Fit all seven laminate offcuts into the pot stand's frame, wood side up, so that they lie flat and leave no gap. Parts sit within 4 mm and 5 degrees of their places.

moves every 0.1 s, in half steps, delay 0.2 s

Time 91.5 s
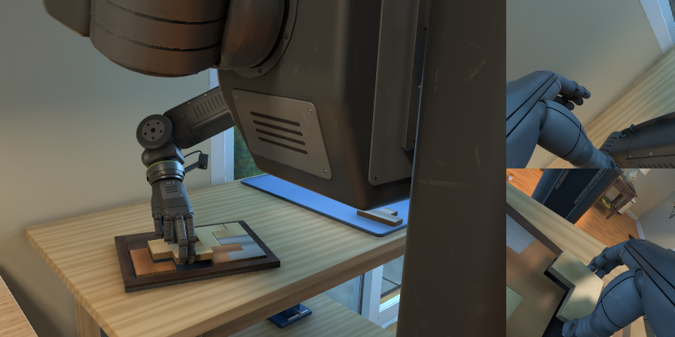C516 R473589434501600494534494406058t513504605i520575605m506575605r491535547l482535542e528515459 L471515464500600500557500418081t513510603i518411604m503410605r489410602l476412586e433466388

R502506500500502502500
R502512502
R502514502
hold
R502506500
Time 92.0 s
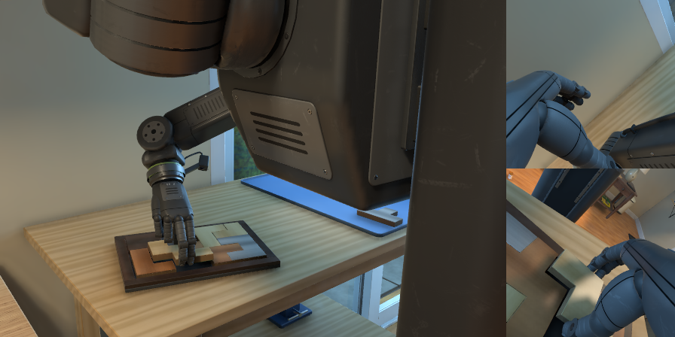C516 R473590434500600494533495406058t513504605i520575605m506575605r491535547l482535542e528515458 L471515464500600500557500418081t513510603i518411604m503410605r489410602l476412586e433466388

hold
hold
hold
R504500497
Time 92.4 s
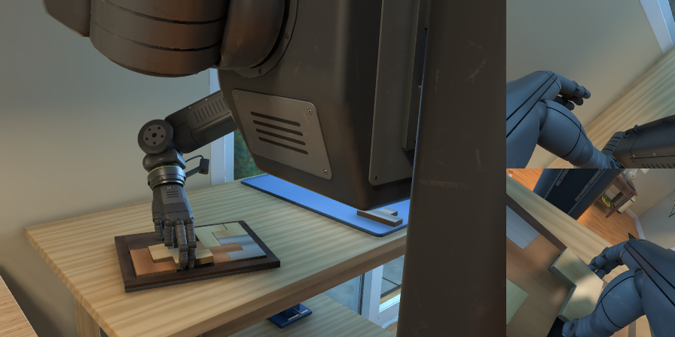C516 R473592435500600494533495406058t513504605i520575605m506575605r491535547l482535542e528516458 L471515464500600500557500418081t513510603i518411604m503410605r489410602l476412586e433466388

R504500497498500502500
R504500497497500506500
R506500497495500511500
hold
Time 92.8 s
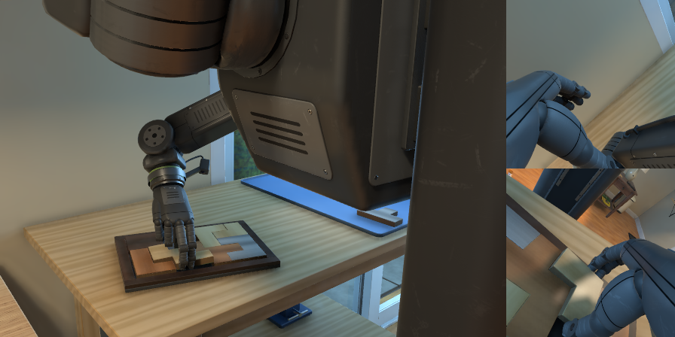C516 R473592435499600494533494406058t513504605i520575605m506575605r491535547l482535542e529517458 L471515464500600500557500418081t513510603i518411604m503410605r489410602l476412586e433466388

hold
R502498498498500502500
hold
hold
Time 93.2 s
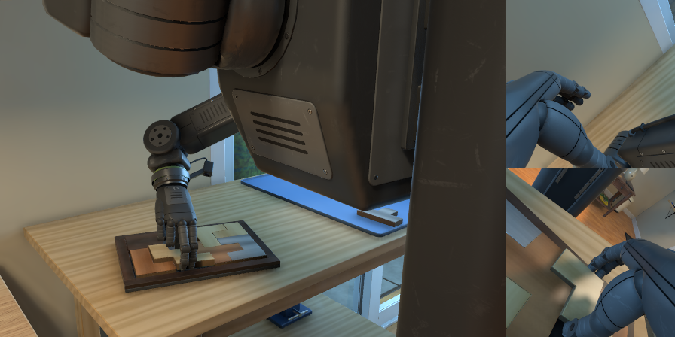C516 R473592434495600492533494406058t513504605i520575605m506575605r491535547l482535542e531517460 L472515464500600500557500418081t513510603i518411604m503410605r489410602l476412586e433466388

hold
R502502498501500496500t501509500i500495500m499495500
R502502498503500494500t499500500i500499500m500499500
Rt500499500i500501500m500501500
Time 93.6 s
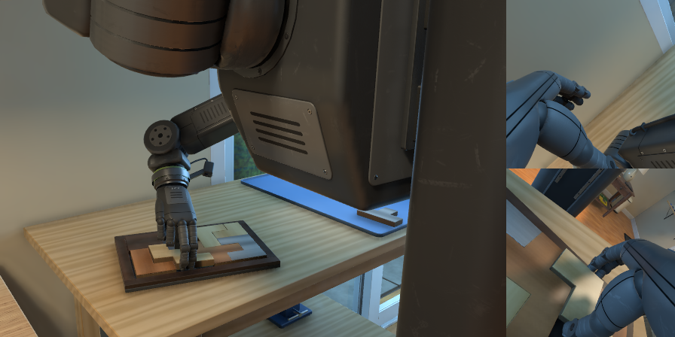C516 R473592434495600492533494406058t513504605i520575605m506575605r491535547l482535542e531517460 L471515464500600500557500418081t513510603i518411604m503410605r489410602l476412586e433466388

R500500500503500496500t500499500i500502500m500502500
R500488498506500497500t500499500i500503500m500503500
R499476496510500497500t500498500i500503500m500503500e492474503
R499462496512500498500t500494500i500506500m500506500r500500502l500499503
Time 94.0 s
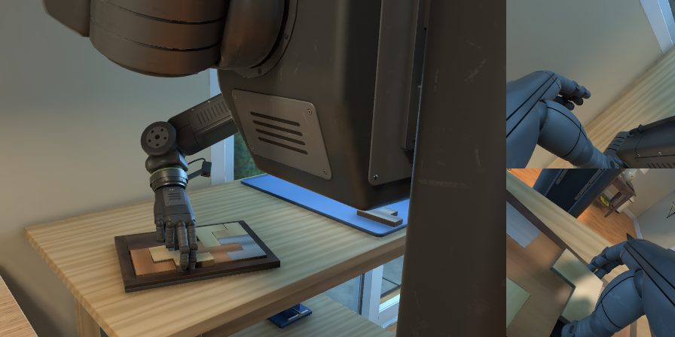C516 R473592434498600494533495406063t513502605i520577605m505577605r491535547l482535542e529517459 L471515464500600500557500418081t513510603i518411604m503410605r489410602l476412586e433466388

R501456496510500499500r500499503l500499502
R501464496508500499500t500496500m500504500r500499506l501498505
Ri500501500l500499502
Rl501498503
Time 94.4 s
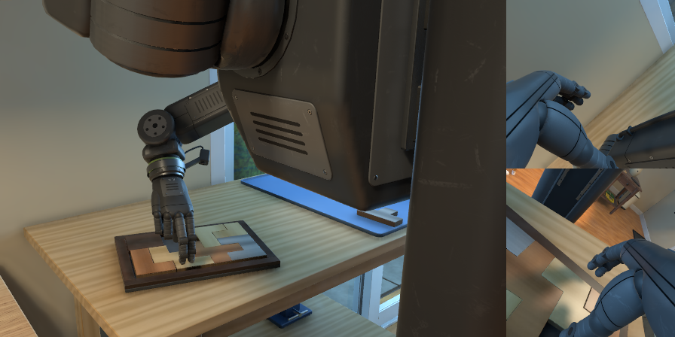C516 R473587434499600499533499406074t512496605i520583605m506582605r491535549l482534544e529512460 L471515464500600500557500418081t513510603i518411604m503410605r489410602l476412586e433466388

Rr500500502l500499502
hold
Rr500500502l500500502
hold
R502496500
R502492500
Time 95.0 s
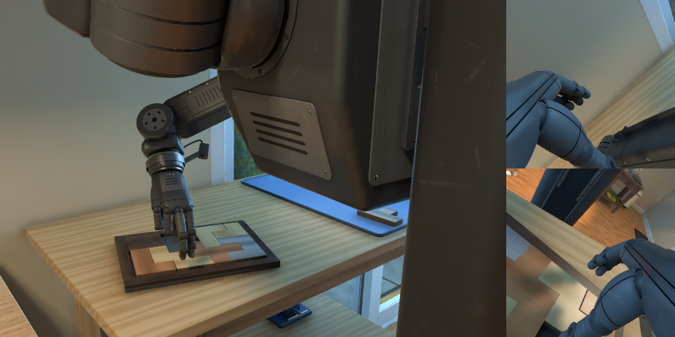C516 R473585434500600500533500406076t512495605i520583605m506583605r491534555l482532549e529510461 L471515464500600500557500418081t513510603i518411604m503410605r489410602l476412586e433466388

R504490501
R511490505500504500500
R535490518500512500500
R563492536500522500500e568484546
R598496556500532500500
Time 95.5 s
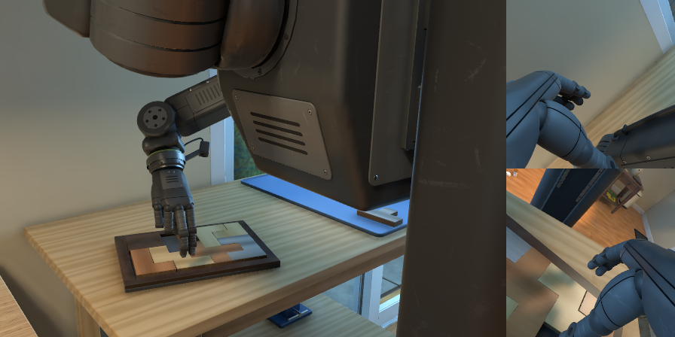C516 R474584435500600500532500405076t512495605i520583605m506583605r491534555l482532550e531509462 L471515464500600500557500418081t513510603i518411604m503410605r489410602l476412586e433466388

R624498570498540500500e637476563
R640496581498544500500
R644494586498546498500
R644496586500548498500e667480527
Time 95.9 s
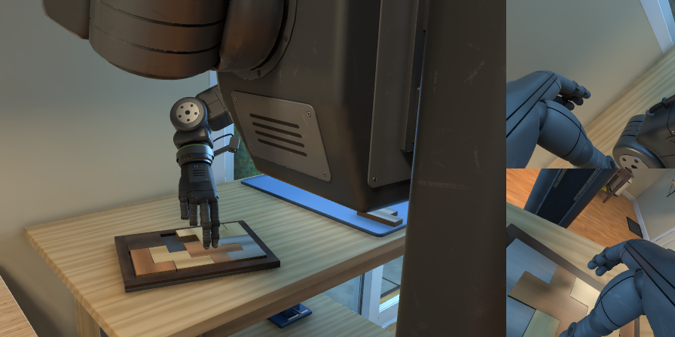C516 R486584442499600501518501402076t512495605i520583605m506584605r491534555l482532550e545507470 L471515464500600500557500418081t513510603i518411604m503410605r489410602l476412586e433466388

R644496586500548498500
R644500584500548498500e659482497
R646504582500548498500
R646504582500548498500
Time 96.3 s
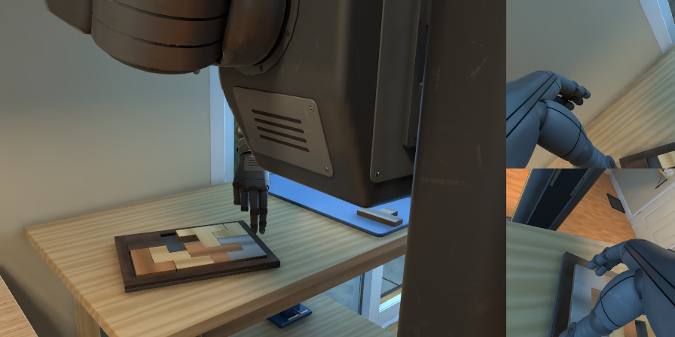C516 R509583456499600500492500400076t512495605i520583605m506584605r491534555l482532550e572503476 L472515464500600500557500418081t513510603i518411604m503410605r489410602l476412586e433466388

R646504582500548500500e634490462
R646504580500548500500
R644504580500548498500
R644504582500548498500
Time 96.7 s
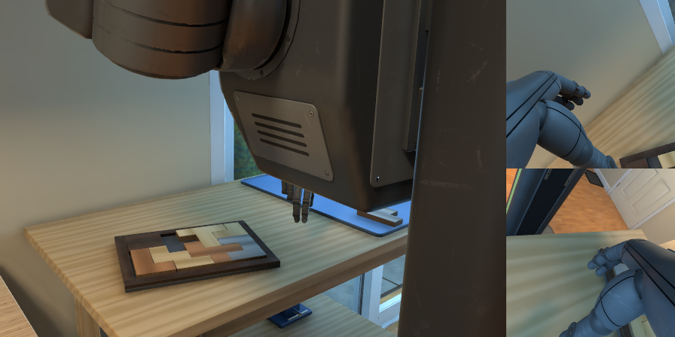C516 R532584470499600500466500406076t512495605i520583605m506584605r491534555l482532550e597502472 L472515464500600500557500418081t513510603i518411604m503410605r489410602l476412586e433466388

R646504582500546498500
R641512578502546498500
R630522572502542498500
R602524555502534498500
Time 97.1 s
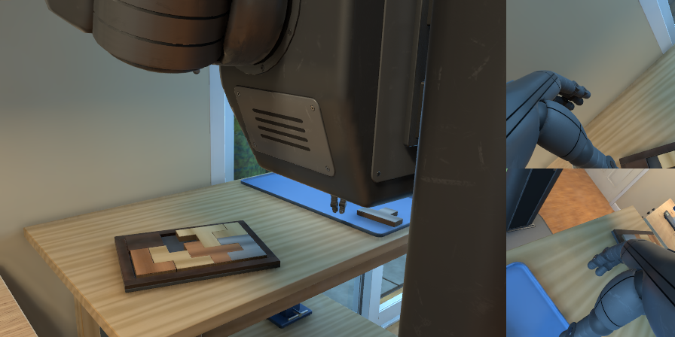C516 R555584484499600499442499418076t512495605i520583605m506584605r491534555l482532550e613501464 L472515464500600500557500418081t513510603i518411604m503410605r489410602l476412586e433465388

R569520537502522498500e506504497
R537512519502512500500
hold
hold
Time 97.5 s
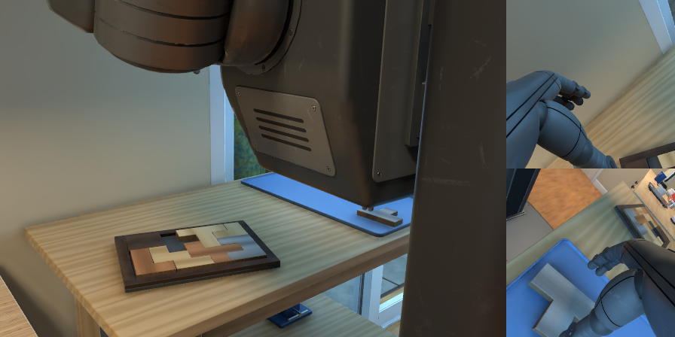C516 R573588494500600499427499432076t512495605i520583605m506584605r491534555l482532550e619502460 L472515464500600500557500418081t513510603i518411604m503410605r489410602l476412586e433466388

hold
hold
hold
hold
R497498496
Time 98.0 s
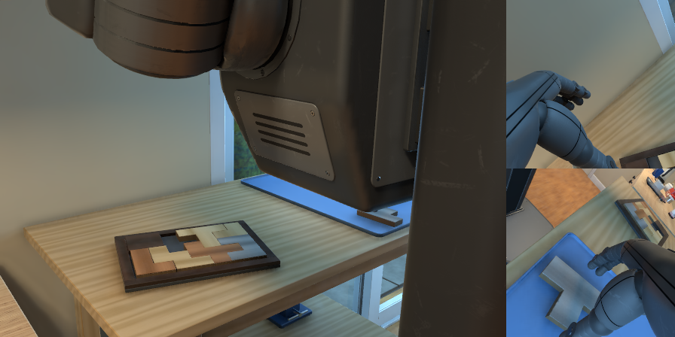C516 R575589495500600500426500433076t512495605i520583605m506584605r491534555l482532550e619502460 L472515464500600500557500418081t513510603i518411604m503410605r489410602l476412586e433466388

R496498497
hold
R497498496
hold
hold
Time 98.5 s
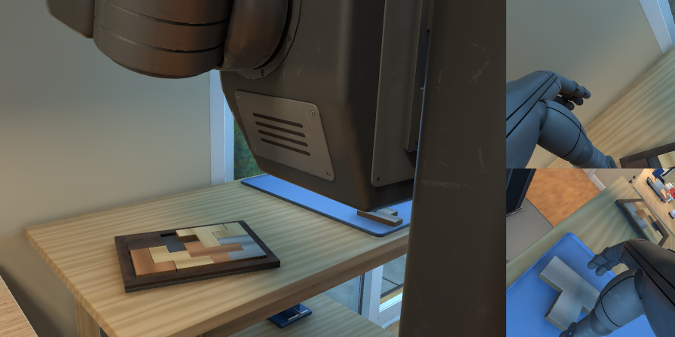C516 R575589495500600500426500433076t512495605i520583605m506584605r491534555l482532550e619502460 L472515464500600500557500418081t513510603i518411604m503410605r489410602l476412586e433466388

hold
R501510496
R503520494
R503526494
R501526494
R499518496
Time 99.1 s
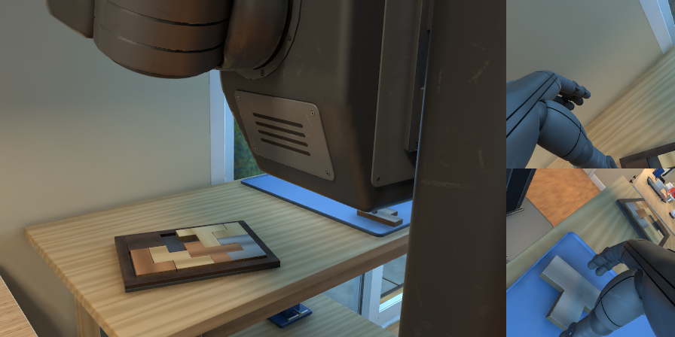C516 R575590495500600500426500433076t512495605i520583605m506584605r491534555l482532550e619502460 L472515464500600500557500418081t513510603i518411604m503410605r489410602l476412586e433466388

hold
hold
hold
hold
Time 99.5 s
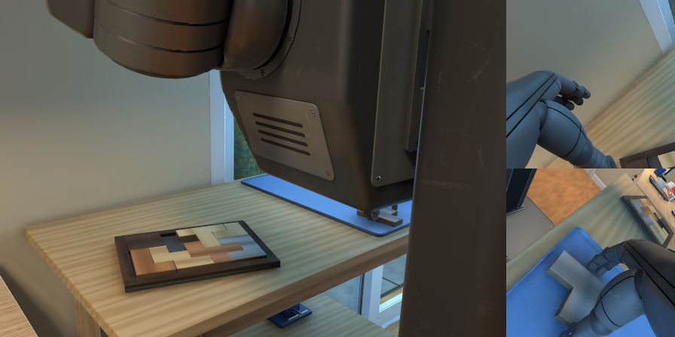C516 R575594494500600500426500433076t512495605i520583605m506584605r491534555l482532550e617504461 L472515464500600500557500418081t513510603i518411604m503410605r489410602l476412586e433466388

R499500496t500505500i500494500m500494500
Rt500511500i500489500m500489500
Rt500511500i500489500m500489500
R500500498t500503500i500499500m500498500
Rt500509501i500497501m500498500r500500498l500501499
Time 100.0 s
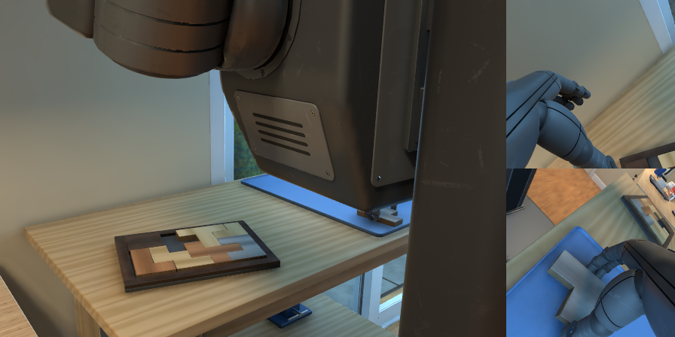C516 R575594494500600500426500433061t513502605i520576605m506576605r491534555l482532550e617504461 L472515464500600500557500418081t513510603i518411604m503410605r489410602l476412586e433466388

R500498498t501516500i499494500m500495499l501500498
R499494496t501516500i499493500m500493499r500500498
R499486496t501516499i499492500m499492499r500500498l501500498
R497470494i500491500m499492499r500500498l501500498
R489454493500502498500r500500498
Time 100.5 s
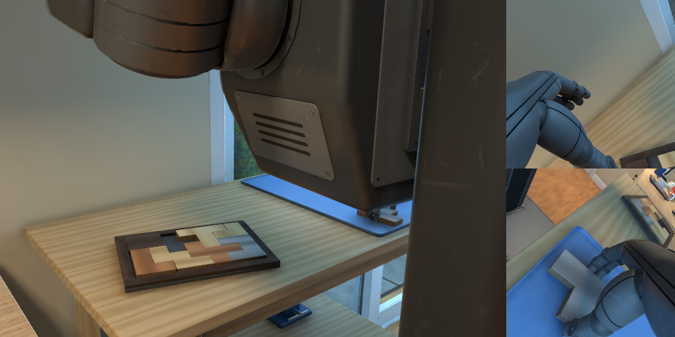C516 R575594494500600500426500433059t513504605i519575605m506575605r491534553l483533548e617504461 L472515464500600500557500418081t513510603i518411604m503410605r489410602l476412586e433466388

R461446483500504500500r500500498l500500498
R425446469500508500500
R385458456500512500500r500500498l500500498e489484509
R354472446500516500500
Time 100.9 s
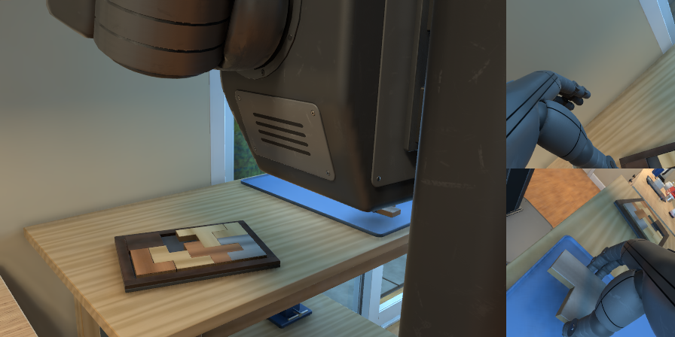C516 R572588493500600500425500434059t513504605i520575605m505575605r491534551l483533546e620502460 L472515464500600500557500418081t513510603i518411604m503410605r489410602l476412586e433466388

R341484438498516500500t500516499r500501498l500501499
R336492435498518502500e439498540
R336496433500518502500
R334498431500518502500
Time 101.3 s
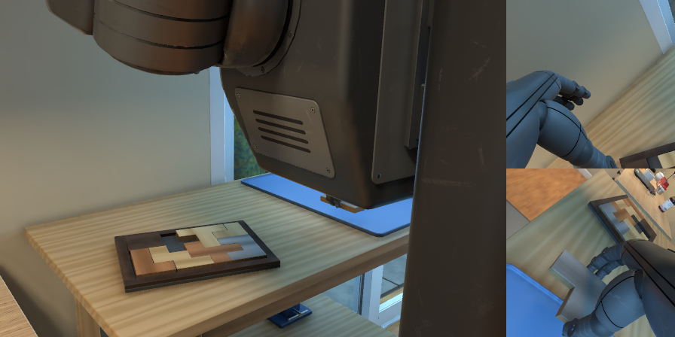C516 R550584485501600500420501440058t513504605i520575605m505575605r492535549l482533544e617500462 L472515464500600500557500418081t513510603i518411604m503410605r489410602l476412586e433466388

R331496429500518502500r500501499l500501499e392496550
R329496428500518502500
R327494428500518502500e356484543
R327494428500518502500
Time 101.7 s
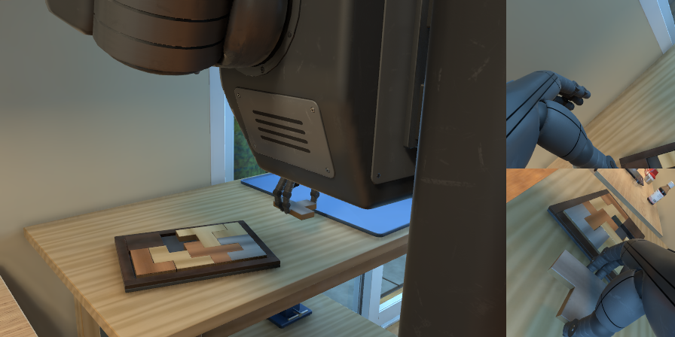C516 R524584475501600500414501448058t512504605i520575605m505575605r492535548l482534543e603500469 L472515464500600500557500418081t513510603i518411604m503410605r489410602l476412586e433466388

R327496428501518504500
R327502430501518504500
R332510433501518504500e334504493
R345518438500516502500
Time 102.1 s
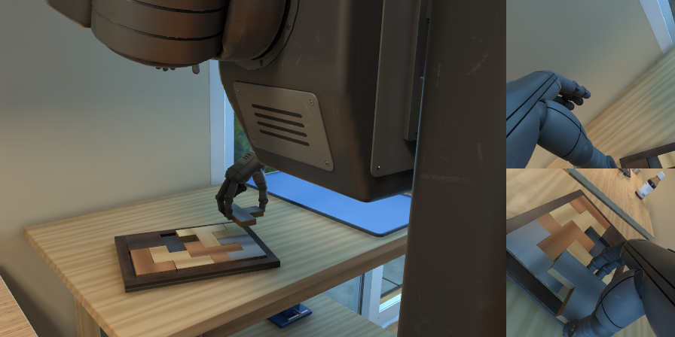C516 R496583464501600500410501457058t512504605i520575605m505575605r492536548l482535543e580497476 L472515464500600500557500418081t513510603i518411604m503410605r489410602l476412586e433465389

R378520449500512502500
R417516464502508502500
R457510479e454514486
hold
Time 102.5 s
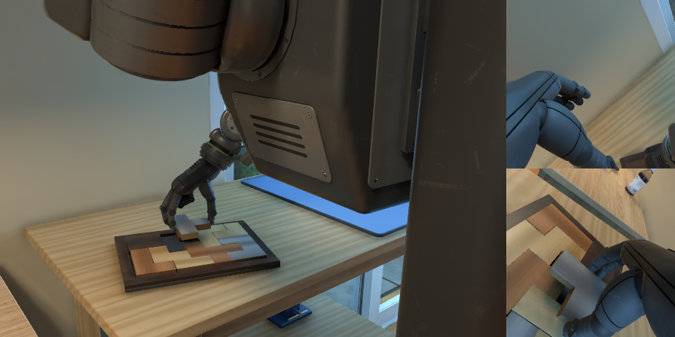C516 R473586456501600499406501465058t512504605i520575605m505575605r492536548l482535543e555497474 L471515464500600500557500418081t513510603i518411604m503410605r489410602l476412586e433466388

R495502495500502502500
hold
hold
hold
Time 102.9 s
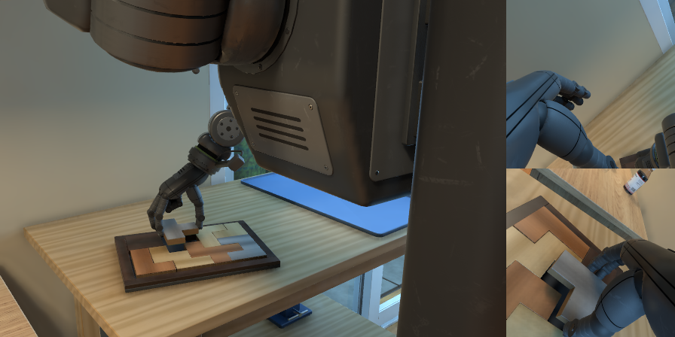C516 R470587454501600500406500466058t512504605i520575605m505575605r492536548l482535543e549498472 L472515464500600500557500418081t513510603i518411604m503410605r489410602l476412586e433465388

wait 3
R504498497
Ri499492500m501492499r500501499
hold
hold
R502504498500500502500
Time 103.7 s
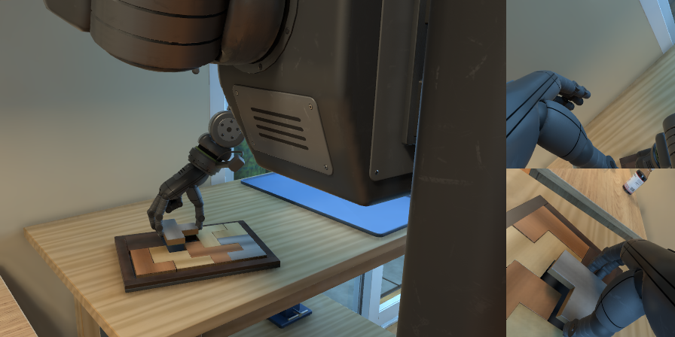C516 R470587454500600500406500466058t512504605i520575605m505575605r492536547l482535543e549499472 L472515464500600500557500418081t513510603i518411604m503410605r489410602l476412586e433465388

R504510497
R504516497
R502516498
hold
hold
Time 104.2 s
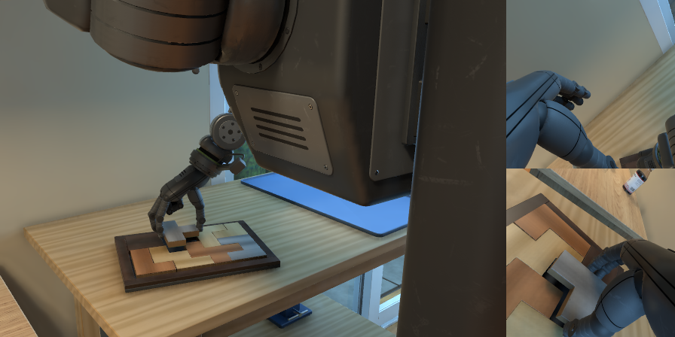C516 R470589454499600500406499466058t512504605i520575605m506575605r492537547l482535543e550500472 L472515464500600500557500418081t513510603i518411604m503410605r489410602l476412586e433465388

R502500498
hold
hold
R501502496t501508500i499496500m500496500
R503504496500500502500t500501500i500499500m500499500
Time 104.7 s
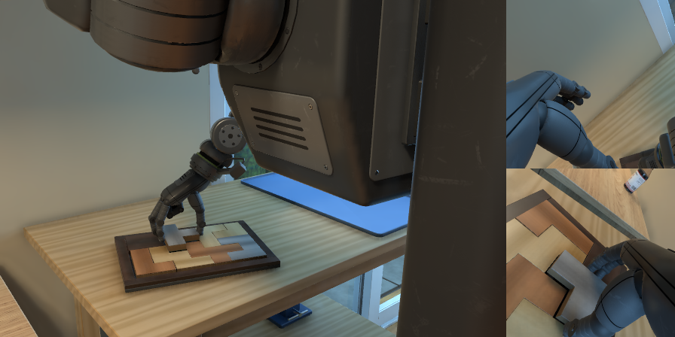C516 R470590454499600500406499466058t512504605i520575605m506575605r492537547l482535543e550501472 L472515464500600500557500418081t513510603i518411604m503410605r489410602l476412586e433465388

Rt500499500i500501500m500501500
Rt500499500i500502500m500502500
R502490498500500500500t500498500i500503500m500503500
R502482498500500498500t500498500i500503500m500503500
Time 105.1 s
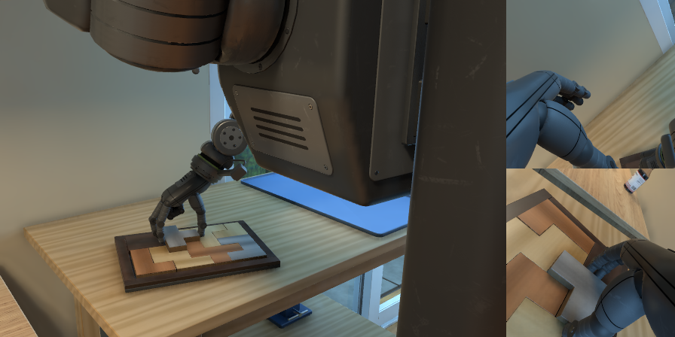C516 R470591454499600500406499466061t512502605i520576605m506576605r492537547l482535543e550502472 L472515464500600500557500418081t513510603i518411604m503410605r489410602l476412586e433465388

R500470498t500494500i500506500m500506500r500498502l500500502
R499466496r500499503l500499503
R501472496502500498500r500498505l500499505
Rl500499504
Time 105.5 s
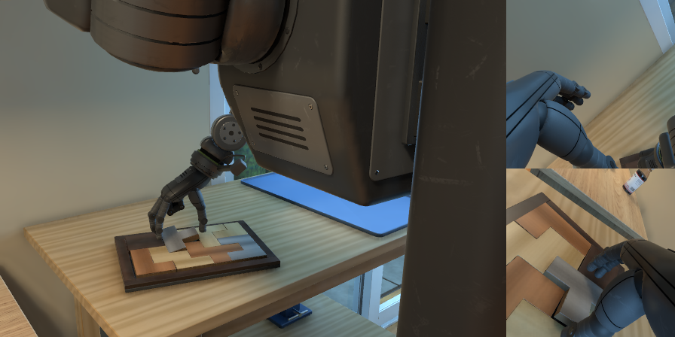C516 R470588454499600500406499466071t512498605i520582605m506581605r492536548l482535544e550500472 L472515464500600500557500418081t513510603i518411604m503410605r489410602l476412586e433465388

hold
Rr500500502
Rl500500501
Rr500500502
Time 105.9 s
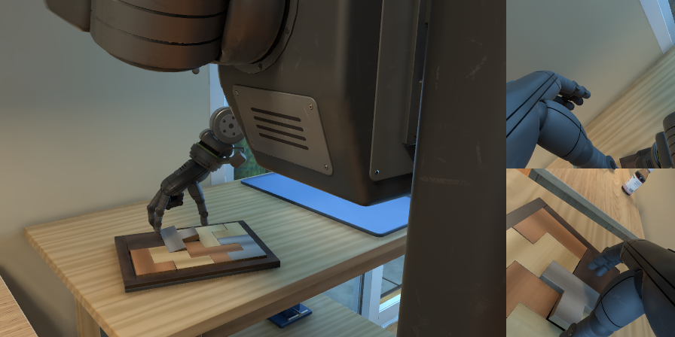C516 R470586454500600500406500466075t512496604i520583605m506583605r492534553l482533548e550497473 L472515464500600500557500418081t513510603i518411604m503410605r489410602l476412586e433465388

R502498498t500503500i500497500m499497500r500500502l501499502
R503498504t500508500i500491500m499491500
R506498513t500512500i500488500m500488500
R510500533t500511500i500488500m500488500
R515500551t500511500i500488500m500488500
R515500551t500511500i500488500m500488500
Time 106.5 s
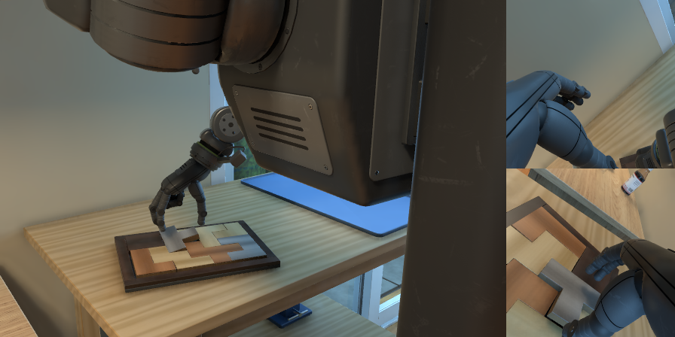C516 R471585456500600500406500466056t512505605i520573605m505574605r492534555l482532550e551498473 L472515464500600500557500418081t513510603i518411604m503410605r489410602l476412586e433465388

R513500541t500511500i500488500m500488500
R509500523t500510500i500488500m500488500
Rt500510500i500487500m500488500
Rt500511500i500494500m500495500
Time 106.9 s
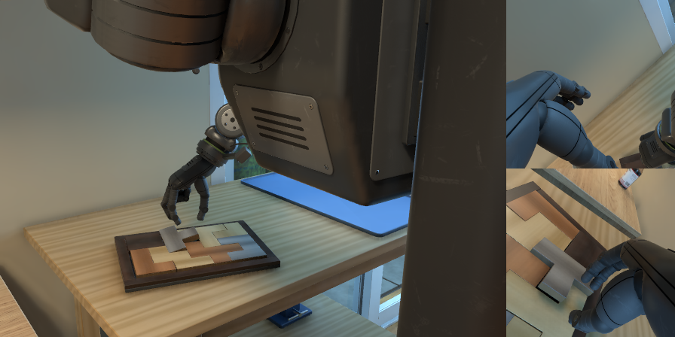C516 R473586463500600500406500466029t512517605i520559606m505559605r492534555l482532550e556502474 L472515464500600500557500418081t513510603i518411604m503410605r489410602l476412586e433465388

Rt500508500i500495500m500495500
Rm500497500
Rt501502499i500497499m500498499
R500500498t500502500i500499500m500498500
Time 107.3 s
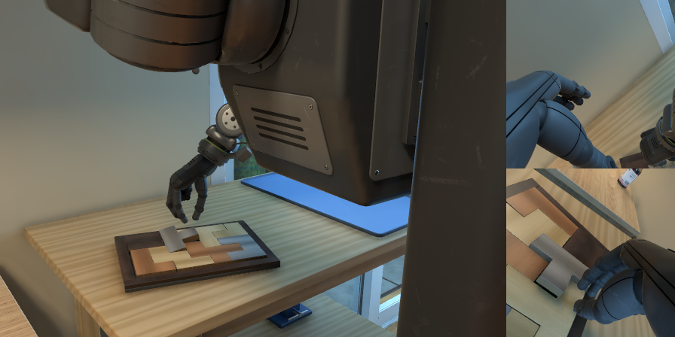C516 R473586464500600500406500466009t512528605i520549606m505550605r492534555l482532550e557503474 L472515464500600500557500418081t513510603i518411604m503410605r489410602l476412586e433465388

R500510498
R499520496t500501500
R499524496
R499522496
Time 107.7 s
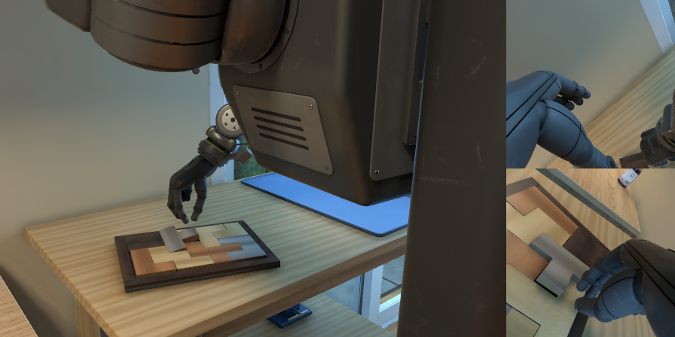C516 R473587464500600500406500466005t513530605i520548606m505548605r492534555l482532550e557504474 L472515464500600500557500418081t513510603i518411604m503410605r489410602l476412586e433465388

R501514494
R505508489e496504501
R505502489
R505498489
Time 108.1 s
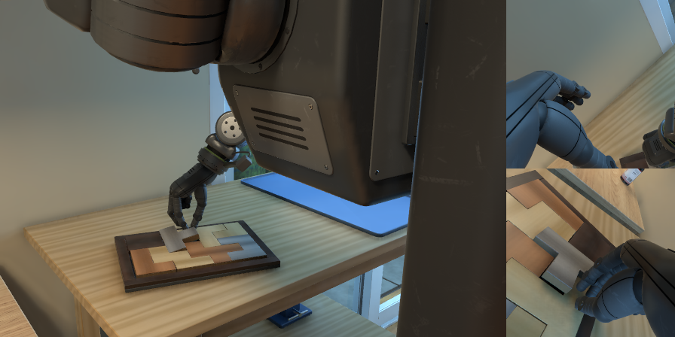C516 R473590464500600500406500466004t513531604i520548606m505547605r492534555l482532550e557506473 L472515464500600500557500418081t513510603i518411604m503410605r489410602l476412586e433465388

R503490494498500500500
R501480496
R499470496
R500464498e498476502
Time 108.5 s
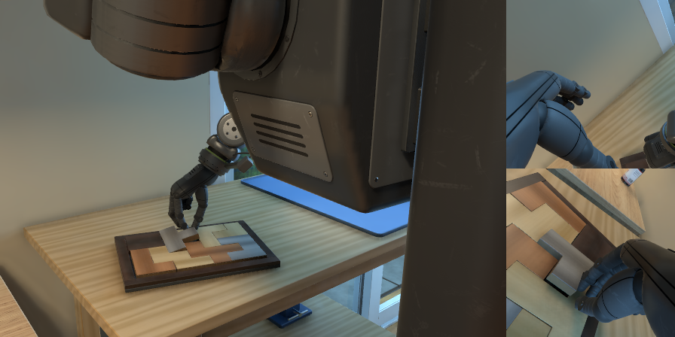C516 R473590463500600500406500466004t513531604i520548606m505547605r492534555l482532550e557506474 L472515464500600500557500418081t513510603i518411604m503410605r489410602l476412586e433466388

R500472498
hold
hold
hold
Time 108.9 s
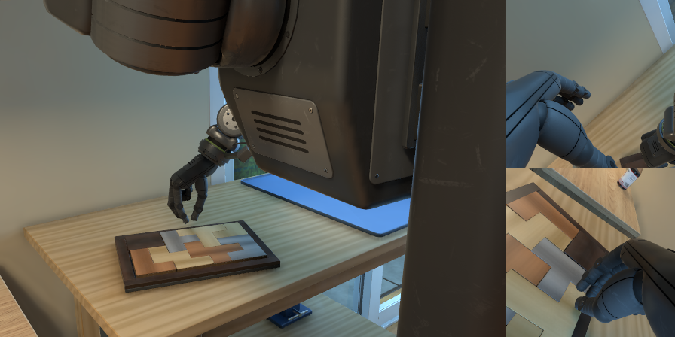C516 R473585463500600499406500466004t513531604i520548606m505547605r492534555l482532550e557502474 L472515464500600500557500418081t513510603i518411604m503410605r489410602l476412586e433466388

hold
R501494496t500495500i500505500m500506500
R501486496t500489500i500511500m500511500
R503468494502500500500t500484500i500516500m500516500
R505450491t500484500i500516500m500516500
R512436482
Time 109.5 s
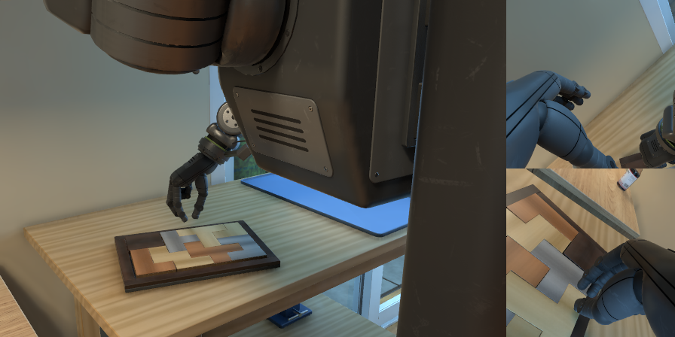C516 R473584463500600499406500466013t513527604i520552606m505552605r492534555l482532550e557501474 L472515464500600500557500418081t513510603i518411604m503410605r489410602l476412586e433465388

R518428469t500494500
R525428456
R530432450
R527448456
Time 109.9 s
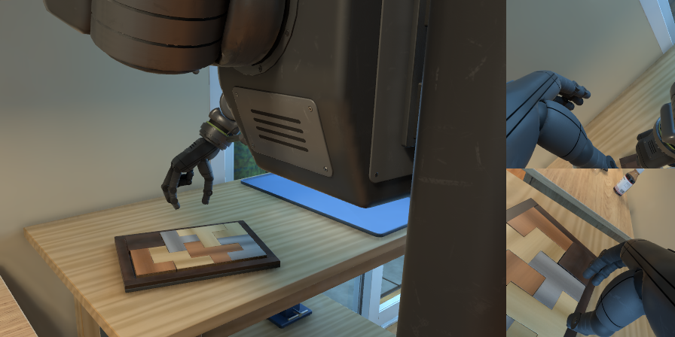C516 R474575461500600500406500466044t513512604i520568606m505568605r492534555l482532550e559494475 L472515464500600500557500418081t513510603i518411604m503410605r489410602l476412586e433465388

R520464467
R512480480
hold
hold
